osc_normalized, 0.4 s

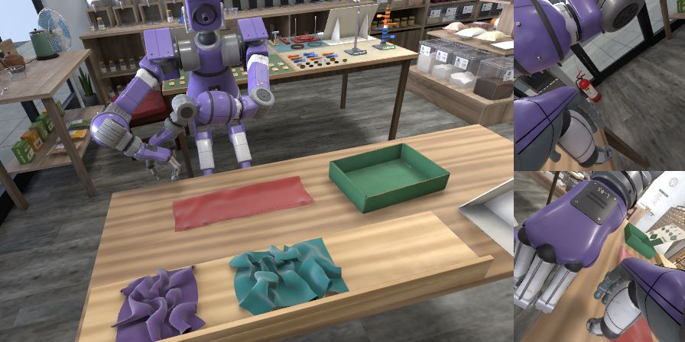R 524 -233 75, 0 6 -100, 0 100 6, 31, tips 15 24 124, 21 70 125, 4 70 125, -13 70 122. L 427 -238 75, 0 -1 -100, 0 100 -1, 30, tips 15 -24 124, 21 -69 125, 4 -70 125, -13 -71 122. Base. Camera 1433 -85 658, -81 14 -57, 22 97 -7

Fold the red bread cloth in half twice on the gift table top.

[0.002, -0.001, -0.003, 0.000, 0.000, 0.000, 0.35, 0.000, 0.000, 0.000, 0.000, 0.000, 0.000, 0.000, 0.000, 0.000, 0.000, 0.000, 0.000, 0.000, 0.000, 0.000, 0.000, 0.000, 0.000, 0.36, 0.000, 0.000, 0.000, 0.000, 0.000, 0.000, 0.000, 0.000, 0.000, 0.000, 0.000, 0.000, 0.055, 0.014, 0.000]
